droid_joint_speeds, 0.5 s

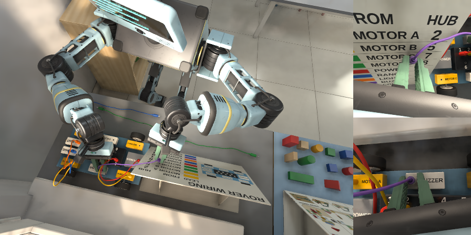R joints 134 18 -85 81 68 -72 48, 708 -29 803, 53 18 -83, 31 -95 -1, 19. L joints 151 44 -86 108 83 -85 59, 606 183 906, 52 -7 -85, -11 -99 2, 12. Torso joints 181. Base. Camera 713 252 1565, -38 -9 -92, -34 94 5

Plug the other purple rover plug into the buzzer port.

[0.07, 0.04, 0.03, 0.08, 0.05, -0.07, 0.02, 0.83, 0.00, 0.00, 0.00, 0.00, 0.00, 0.00, 0.00, 1.00, 0.000, 0.000, 0.000, 0.000]
